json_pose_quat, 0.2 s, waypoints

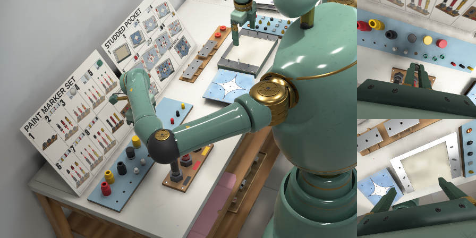R 466 -242 143, 0 0 -100, 0 -100 0, 110. L 489 346 132, 0 0 -100, 17 -98 0, 11. Base. Camera -441 1212 1379, 48 -54 -69, -81 -58 -11
{"right": {"position": [0.466, -0.242, 0.143], "rotation": [0.001, 1.000, 0.001, 0.000], "gripper": 0.110}, "left": {"position": [0.489, 0.346, 0.132], "rotation": [0.000, -0.996, -0.087, -0.002], "gripper": 0.011}, "base": [0.000, 0.000, 0.000]}

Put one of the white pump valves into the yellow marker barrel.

{"left": {"position": [0.470, 0.330, 0.159], "rotation": [0.001, -0.996, -0.087, 0.000], "gripper": 0.000}}
